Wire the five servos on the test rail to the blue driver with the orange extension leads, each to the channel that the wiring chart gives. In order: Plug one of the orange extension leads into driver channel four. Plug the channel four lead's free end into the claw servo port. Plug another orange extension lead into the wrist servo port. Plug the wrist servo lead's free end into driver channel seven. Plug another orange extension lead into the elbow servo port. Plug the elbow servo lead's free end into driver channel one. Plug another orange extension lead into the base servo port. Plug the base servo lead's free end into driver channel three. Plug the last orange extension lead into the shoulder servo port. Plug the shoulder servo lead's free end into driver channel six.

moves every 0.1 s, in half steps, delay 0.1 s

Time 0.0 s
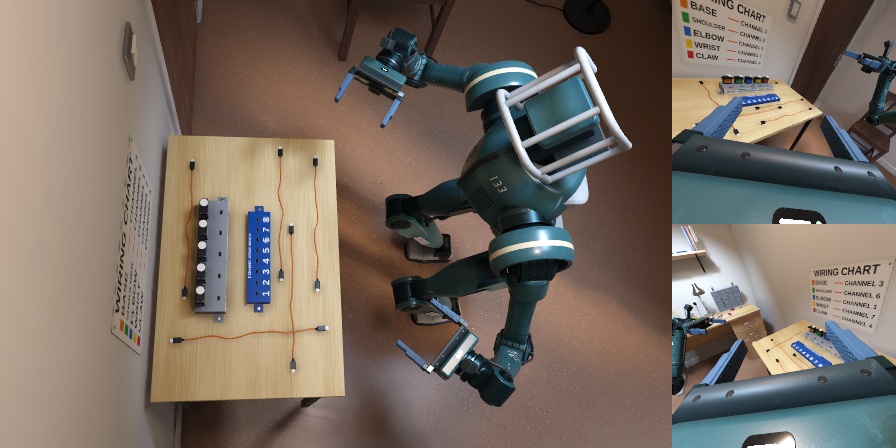C568 R554789429453506412412496547110e609850504 L589815314426512566565489575110e667865309

hold
R500494500 L500494500
R500480500e498480501 L500480500e499482498
R500464500e500464500 L500464500e500464500
R500454500e498454501 L500454500e499454498
R500452500e496454501 L500452500e498454494
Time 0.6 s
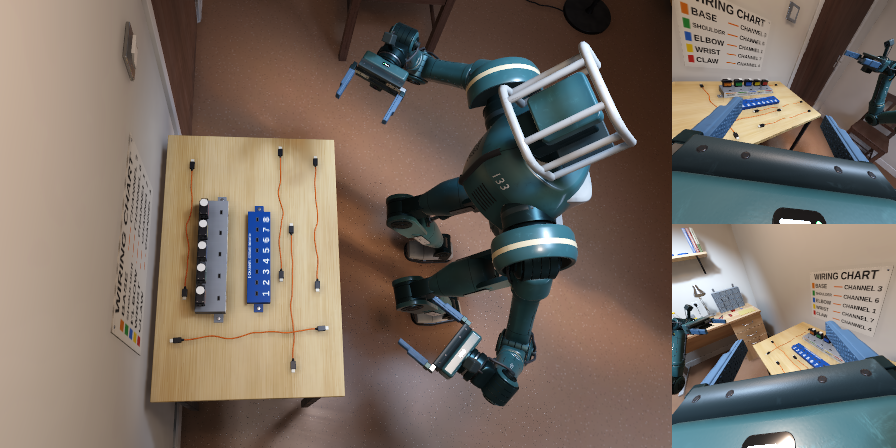C568 R554783429453506412412496547110e609846504 L589809314426512566565490575110e667861308

R500456500e497456499 L500454500e498458497
R500468500e506466498 L500466500e502462506
R500484500e511480498 L500484500e505476511
L500498500
hold
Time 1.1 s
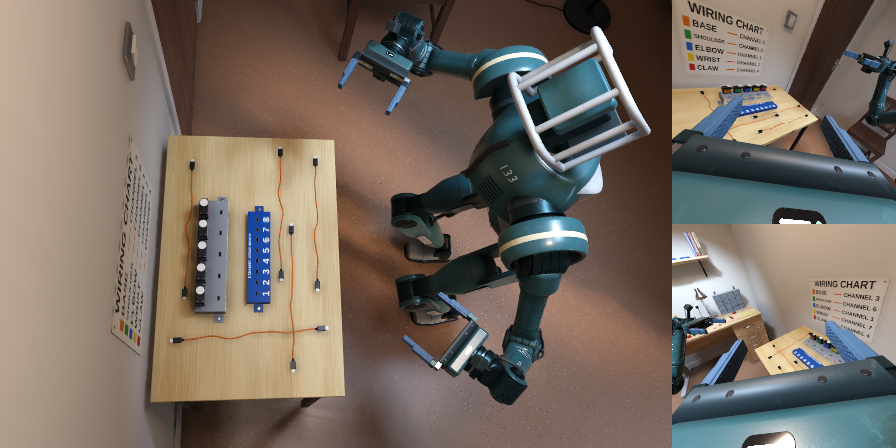C568 R554775429453506412412496547110e609836504 L589800314426512566565490575110e667851309

hold
hold
hold
B505502500
B515507500
B526513499
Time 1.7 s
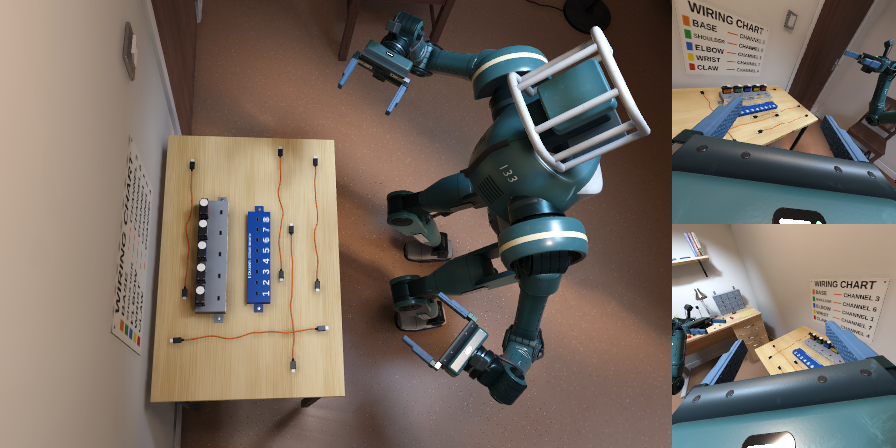C568 R554775428453506412412496547110e609836504 L588800314426512566565490575110e666851309

B537518499
B546522499
B552525499
B556527499
B557528499
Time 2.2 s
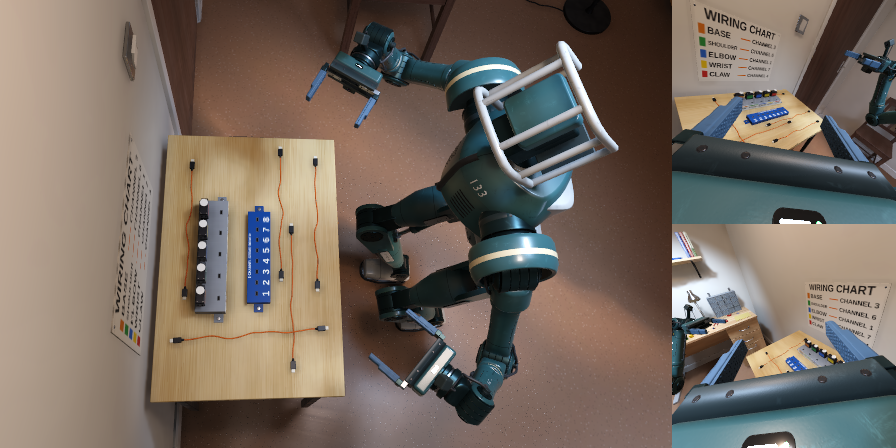C568 R534775417452506412412496548110e589836493 L568800303426512566565490575110e646851297

B557528498
B554526498
B549524499
B541520499
B532516499
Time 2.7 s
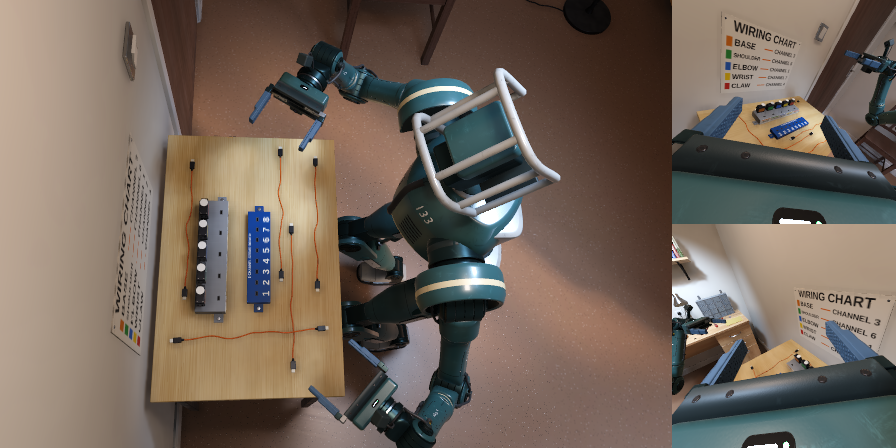C568 R504775402452507413412496548110e560836477 L538801287426512567566489575110e616851281

B521510500
B510505500
hold
hold
hold
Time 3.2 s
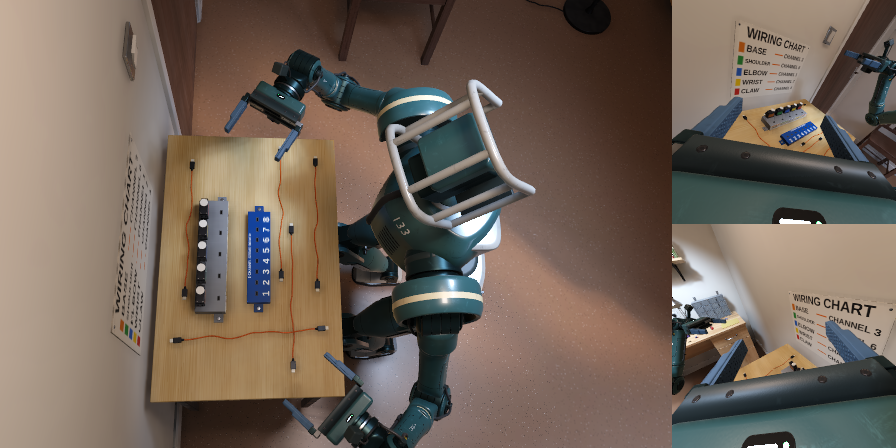C568 R495775396452506413412496548110e550836471 L528801282427512567566489574110e606851275

hold
hold
Re508486523
Re521464553
R502500499e529448567
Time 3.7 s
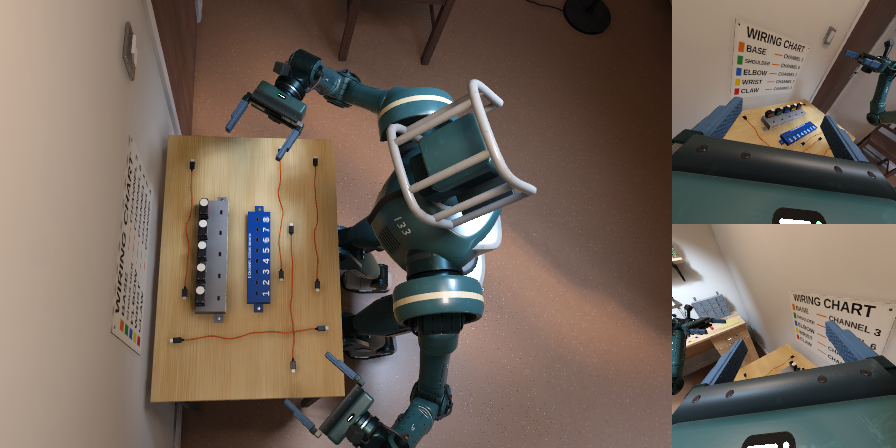C568 R495775396452506413412496548110e551835473 L528801282426512567566489574110e606851276

Re531440566
Re529436560
Re526436555
R500500500e525432548
Re525432541
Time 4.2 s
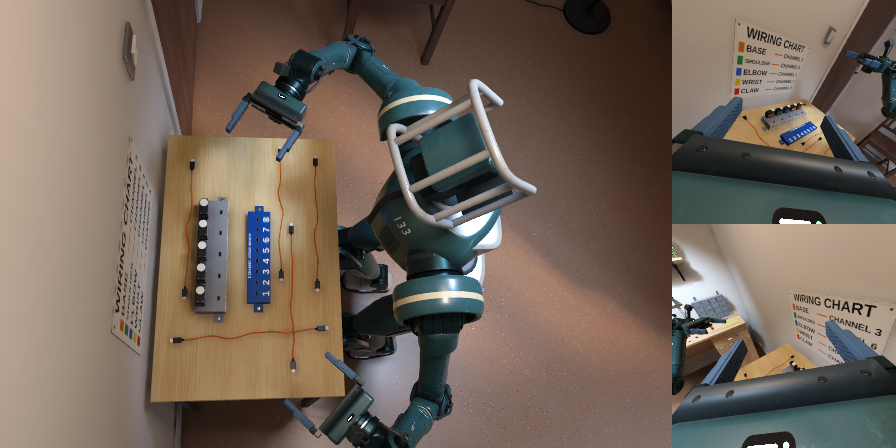C568 R495775396451506413413496548110e559819490 L528801282426512567566489574110e606851276

R500500500e522434533
Re520438527
Re516444521
R500500500499498498500e514450517
Re509458511
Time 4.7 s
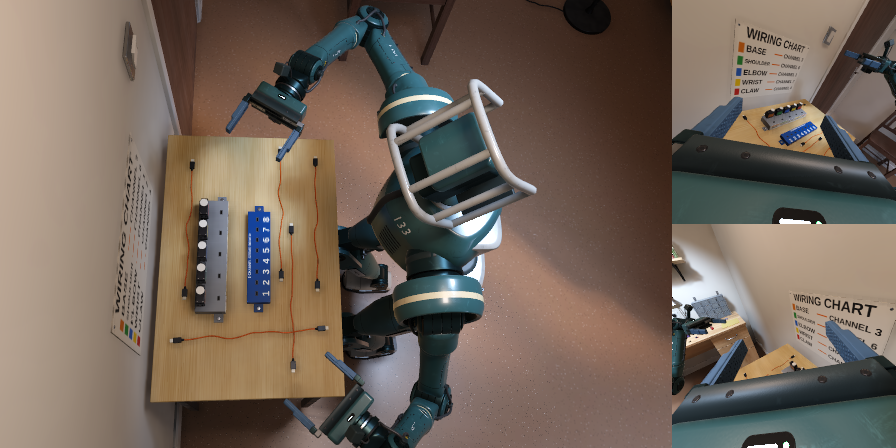C568 R495775396452506413413495548110e564801499 L528801282426512567566489574110e606851276

R498500501500500500500e512462511
Re511466510
Re505472504
Re505478504
Re505478504
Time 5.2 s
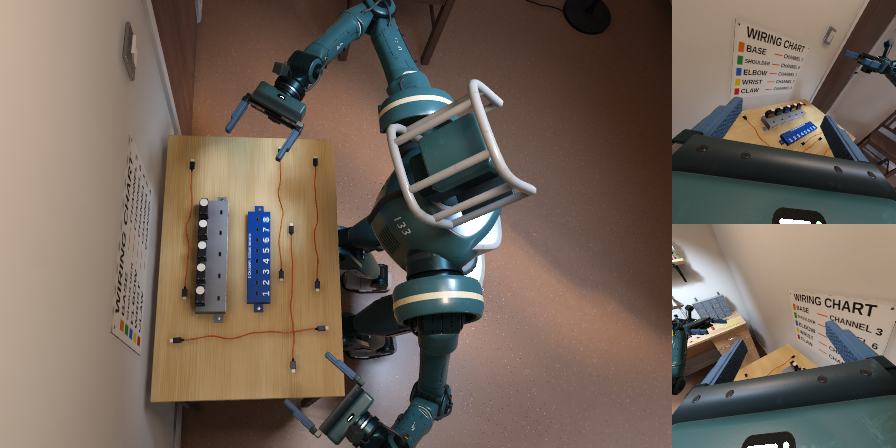C568 R495775396452506413412496548110e567791501 L528801282426512567566489574110e606851275

hold
Re507482503 Le499500498
R505508497500500500460
R516524485500500500460
R524538475496498498460
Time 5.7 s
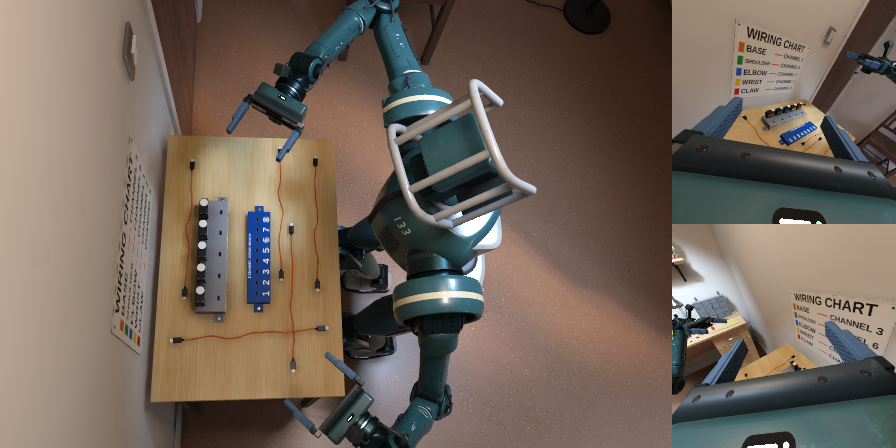C568 R496776396452506413412496548104e568787502 L528801282426512567566489574110e606851276

R524534475491490497460
R520530480485484495460
R515526483483484497460
R515524483483484497462e491554489
R520528480477480494500e492568484
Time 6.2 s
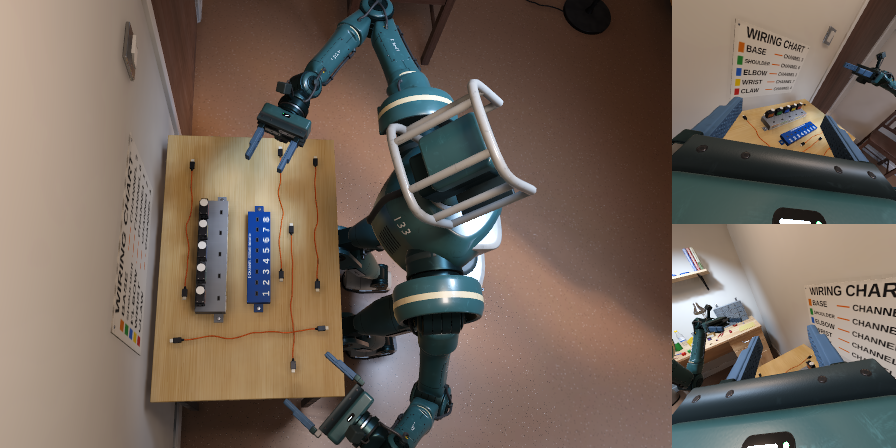C568 R501785390462498408408504538059e567794501 L528801282426512567566490574110e606851276

R524534475466474489500e494600473
R526540474459470484500e500626457
R526542474452470479500
R527544472451470472500
R529542471452472467500
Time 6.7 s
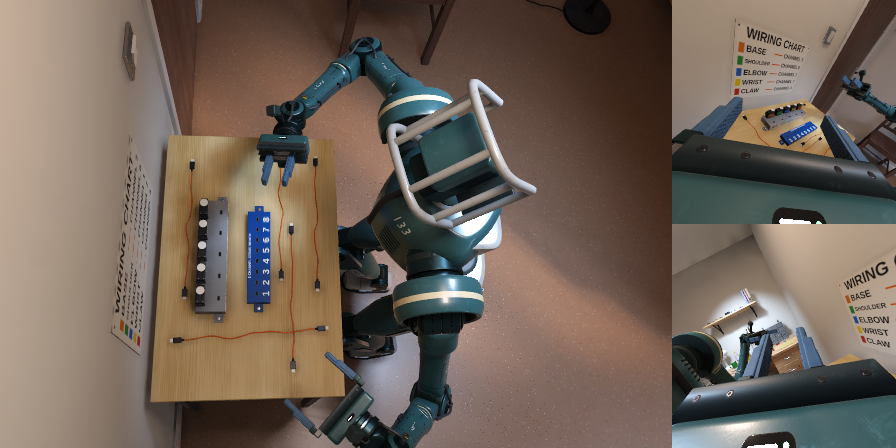C568 R508795383483468407404527508034e567821492 L528800282426512567566490574110e606851276

R526542471451474462500
R525540472453478457500
R526540474455480453500
R526538474460482450500
R522538476464484445500
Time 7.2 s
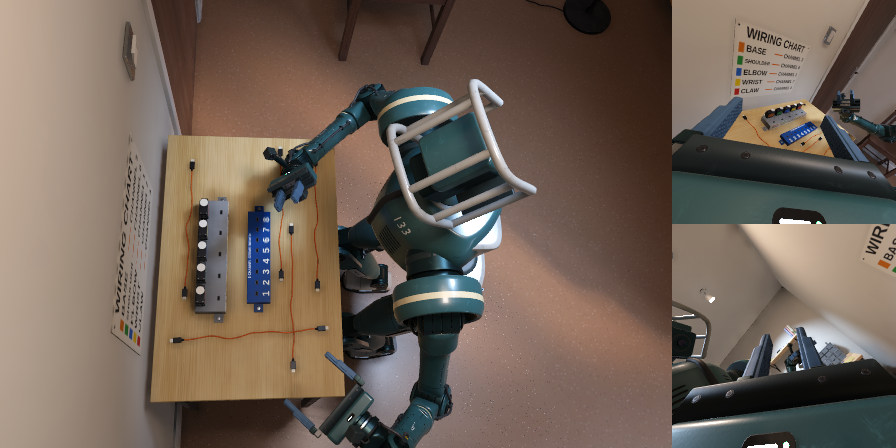C568 R515807375482436425423557470034e576846472 L528801282426512567566490574110e606851276

R522536476467486443500
R524536475471486440500
R522536476477486439500
R522538476483484437500e563502483
R524538475488480438500e549494499
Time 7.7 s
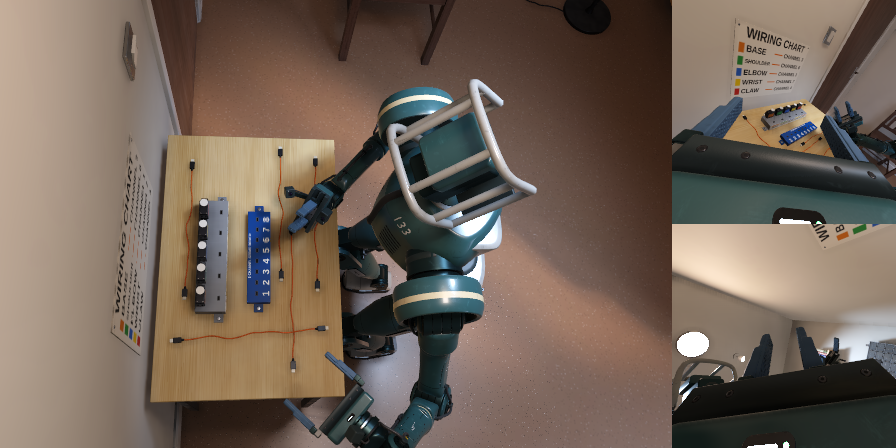C568 R521817369454436439468576444035e594854460 L528801282426512567566490574110e606851276

R525538472494472439500
R521536474502464441500
R521534477510460446500
R520532480515460447500
R518530481522462445500
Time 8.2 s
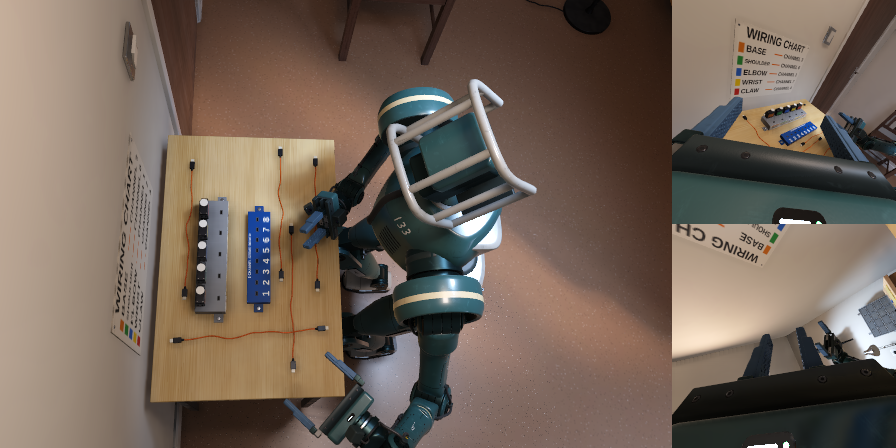C568 R528827362446466423530578445035e600850466 L528800282426512567566490574110e606851276

R517526482526466445500
R517526482528472444500
R518528481529478443500
R518530481534484442500
R518536481537488443500
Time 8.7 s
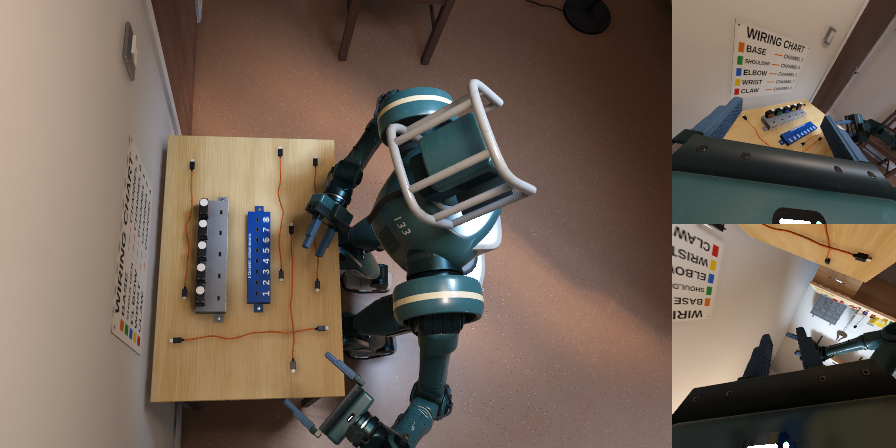C568 R532834357463513408578557476035e591848470 L528800282426512567566490574110e606851276

R520540480538490441500
R525544476540488445500
R525552476543486448500
R520570480546486453500e429512432
R516582485544488462500e447506441
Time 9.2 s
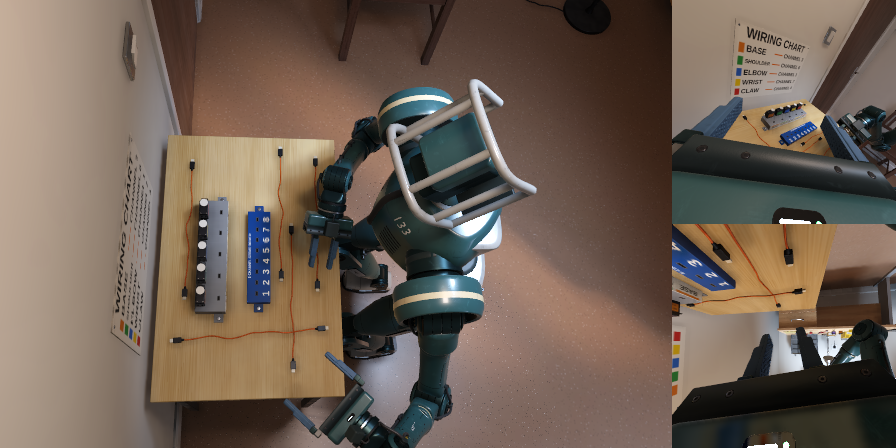C568 R538846350490558419599515499034e575856452 L528800282426512567566490575110e606851275

R511570491531494477500
R503546498516498492500
R501524502
R500510500
R500504500
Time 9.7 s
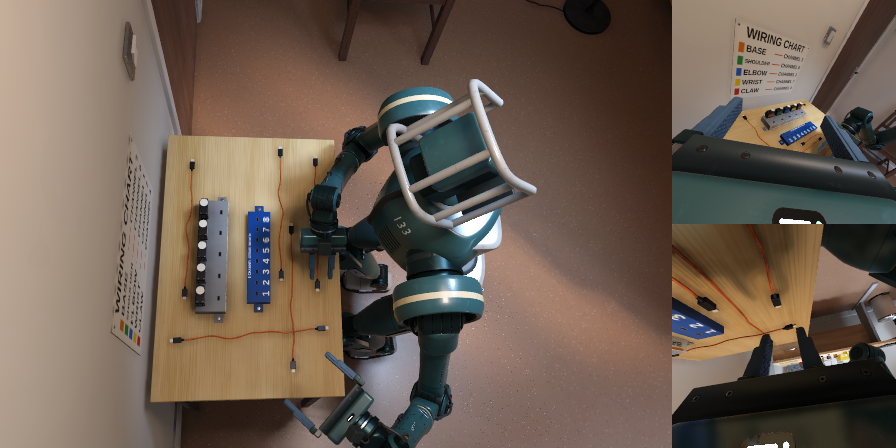C568 R540860349503573432600500505034e568857445 L528801282426512567566489574110e606851276

hold
hold
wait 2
R498524501500502500494
R497548499499504498500
R497556499
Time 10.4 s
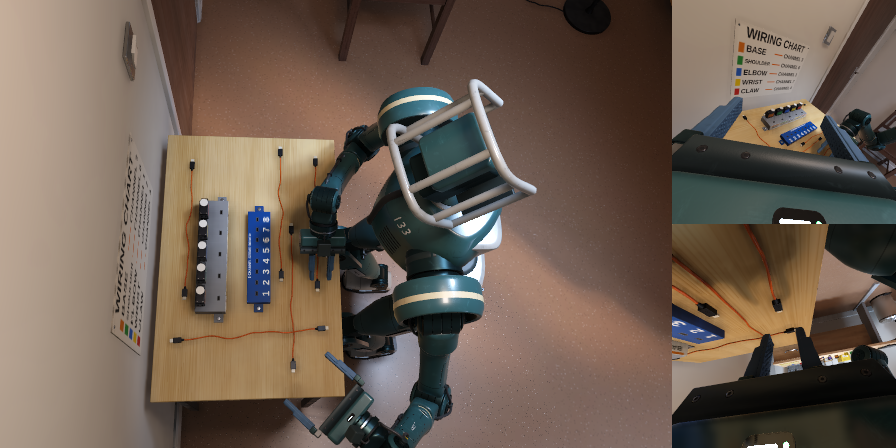C568 R540864349502573432600500504029e569857446 L528801282426512567566490574110e606851276

R497552499500502500500
R498534501
R498514501
hold
hold
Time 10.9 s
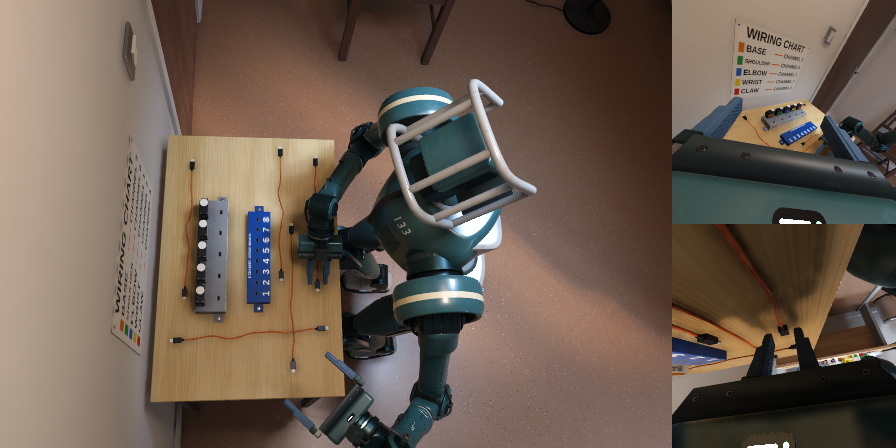C568 R539873349502573432600500502028e574857448 L528800282426512567566490574110e606851276

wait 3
R501506497
R502512496500502500472
R502510496
hold
hold
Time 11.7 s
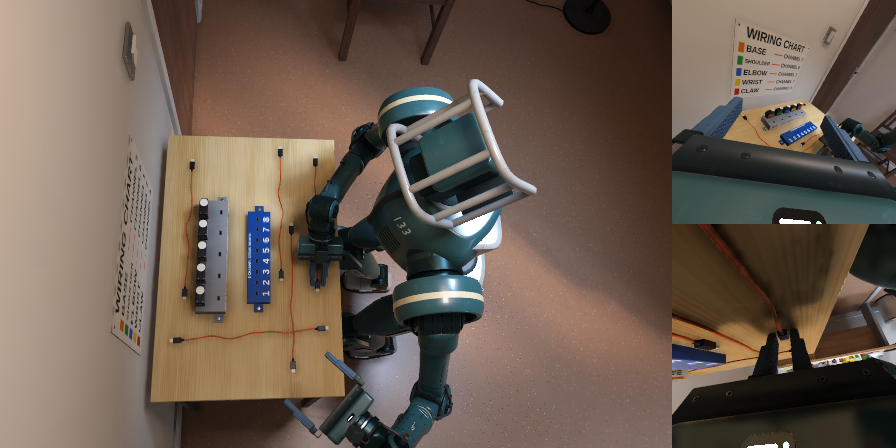C568 R539875348501573432600500501014e575858448 L528800282426512567566490574110e606851276

hold
hold
R500496500
R500476500
R498452501503496501500
R499436506518480502500
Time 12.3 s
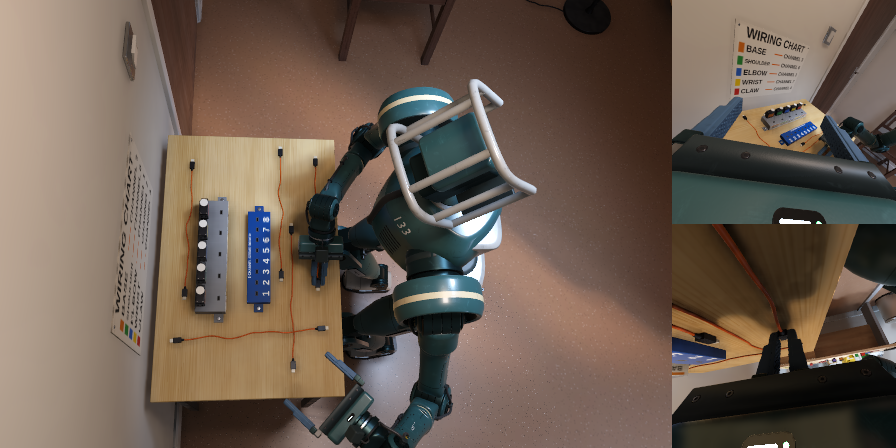C568 R539871348501573432600500502012e574858448 L528800282426512567566490574110e606851276

R498428511534464504500e387480438
R493428514543456508500e360456432
R487438516544454509500e346422448
R472454516545452514500e347396464
R459470515543452518500e366382471
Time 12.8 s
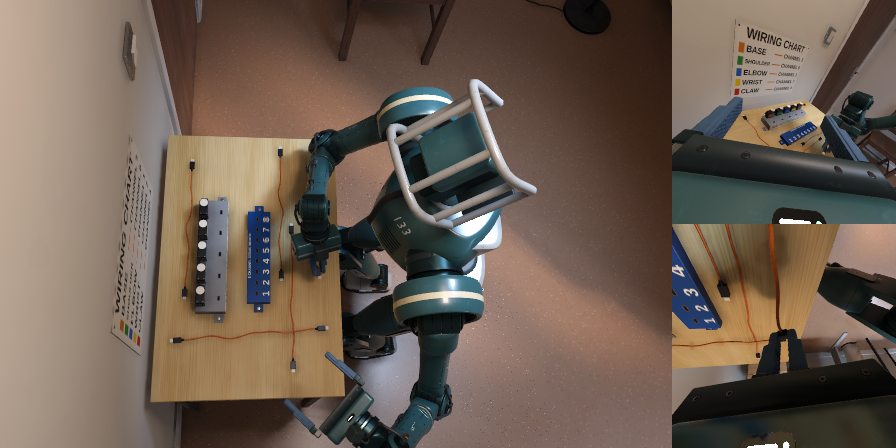C568 R537853351514592463593501536012e544848435 L528800282426512567566490575110e606851276

R451482513540454521500e391376473
R450490511538454525500e416376474
R448496512536452529500e433376475
R448498512532452531500e447378475
R449500514529454536500e462380475
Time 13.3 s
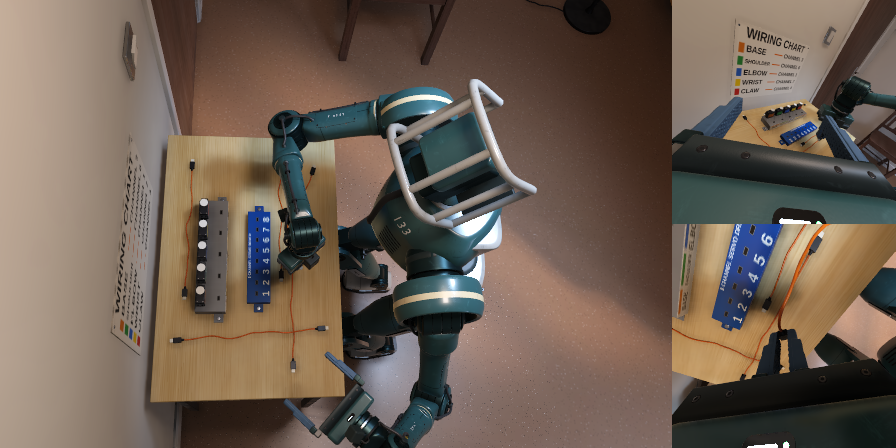C568 R524849355498600502569500573012e516815427 L528801282426512567566490575110e606851276

R448500515525454538500e476388478
R447500518522454541500e487404480
R447502521517454541500e494438494
R445506522515454541500e497462507 Le499502498
R445514522511454543500
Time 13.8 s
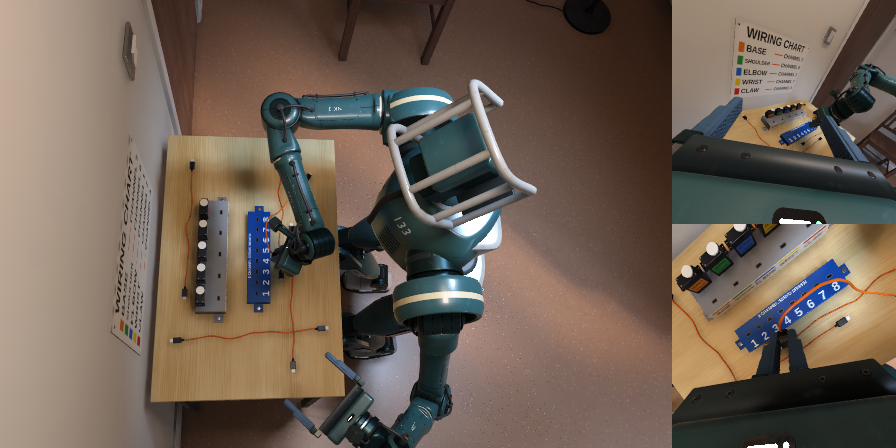C568 R509850359457589514531501595012e510788422 L528801282426512567566489574110e606851276

R457536514508454545500
R471554507503458541500e500522507
R487548502499472527500e502534503
R498534501499486513500
R502520499
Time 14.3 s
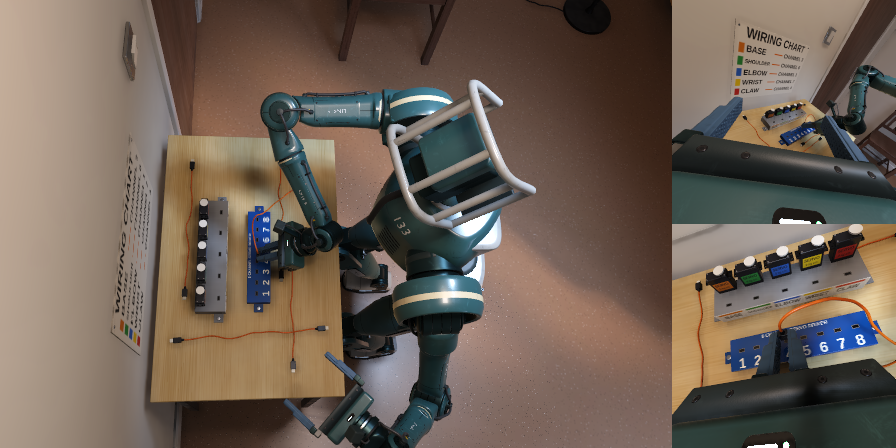C568 R500860362428569497497500600012e510789424 L528800282426512567566490574110e606851275

R500510500
R500502500500500500500
hold
hold
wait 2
R500504500
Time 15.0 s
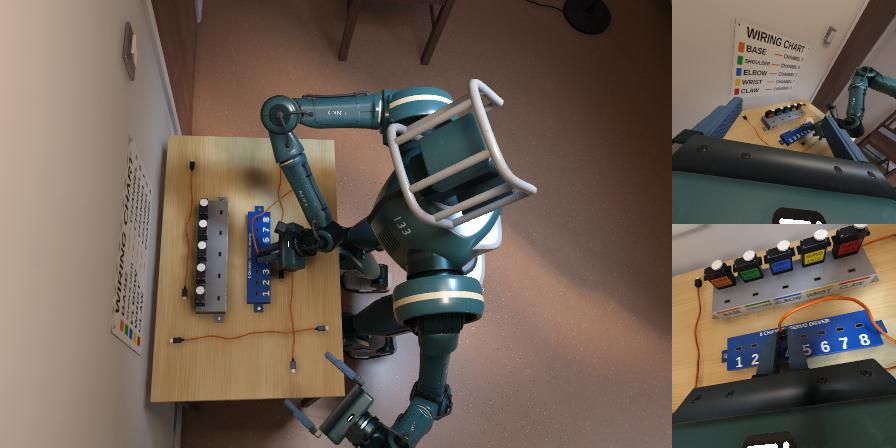C568 R500862362427568497495500600012e510791424 L528801282426512567566489574110e606851276

R498508501499500503500
R497510499499502506500
R499510498
R500510500
R500510500
